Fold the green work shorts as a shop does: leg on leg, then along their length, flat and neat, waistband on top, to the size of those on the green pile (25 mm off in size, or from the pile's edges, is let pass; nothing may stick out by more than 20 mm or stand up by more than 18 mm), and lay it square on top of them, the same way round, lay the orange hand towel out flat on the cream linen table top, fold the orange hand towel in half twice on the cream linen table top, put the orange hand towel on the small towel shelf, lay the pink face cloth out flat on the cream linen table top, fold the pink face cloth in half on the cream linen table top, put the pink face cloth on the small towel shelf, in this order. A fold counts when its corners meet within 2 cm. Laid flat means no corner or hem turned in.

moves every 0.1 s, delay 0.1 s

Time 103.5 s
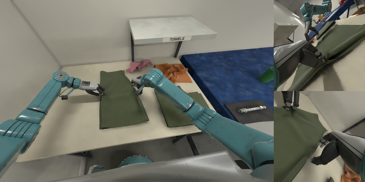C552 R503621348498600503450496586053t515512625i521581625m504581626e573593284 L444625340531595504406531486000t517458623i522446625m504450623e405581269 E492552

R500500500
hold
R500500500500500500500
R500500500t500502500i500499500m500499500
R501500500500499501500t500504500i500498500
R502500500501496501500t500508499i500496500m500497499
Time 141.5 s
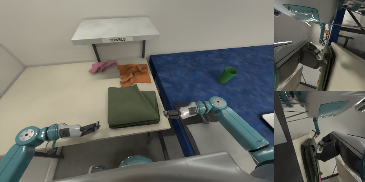C552 R543618305429563532431448450017t515530624i521563625m504563625e612590238 L449618290556563554418553523023t531464624i522423627m504429627e399594203 E492552

Lt522444457i504445472m500433480
Lt497454463m501455475
Lt490473477i501488489m501480484
Lt493489490i500495495m500491490
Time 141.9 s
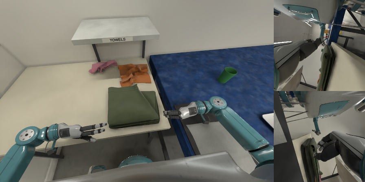C552 R543618305429563532431448450017t515530624i521563625m504563625e612590238 L449618290556563554418553523035t567409583i526361602m504356611e399594203 E492552

Lt494495497m500497496
Rt504501500i500505501m500501500 Lt495498500
Rt527512497i501526501m499512504 Li500500499
Rt546531485i503555491m499544504 Li500501500
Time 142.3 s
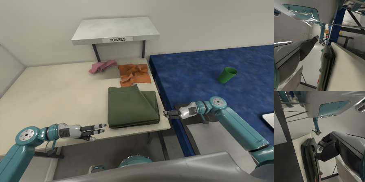C552 R543618305429563532431448450019t518531624i521566626m504564625e612590238 L449618290556563554418553523030t556396574i526356597m504347602e399594203 E492552

Rt546548469i504562480m500571490 Li500500499
Rt522556458i504553472m501568479 Li501500500
Rt494548462
Rt488528478i501513488m500517487
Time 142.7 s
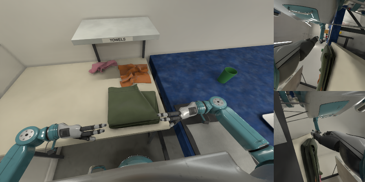C552 R543618305429563532431448450038t570584589i526636605m504639616e612590238 L449618290556563554418553523029t556396575i527357596m504347602e399594203 E492552

Rt490512491i500503496m500508492
Rt495503499i500503497m500507493 Li499500500
R499500500499500500500t497501500i500501498m500505494 L502500500499499500500
R497500500497500499500t498501500 L504500501497499501500
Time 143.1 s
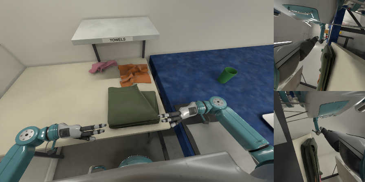C552 R543618305429563532431448450029t557603575i526644597m504652604e612590238 L449618290556563554418553523029t556396575i527357597m504347602e399594203 E492552

R493500500494501498500 L508500503494499501500
R490500499492501497500m500501499 L511500505492500501500
R488501499491501496500 L514501506490500501500
R487502499489502495500t501500500 L516503506488499501500
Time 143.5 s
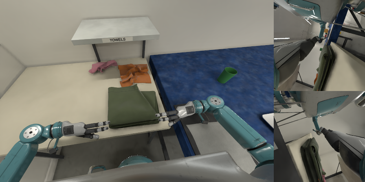C552 R540619305432568527429446456029t556604575i526643596m504653602e612590240 L453619291554569549417554517029t556396575i526357597m504347602e399594205 E492552

R486504499488502494500 L517504506487499501500
R485504499488502495500t501500500 L516505506487499501500
R484505500488502495500t499500500 L516506506487499501500
R484506500488502495500 L516506506487499501500
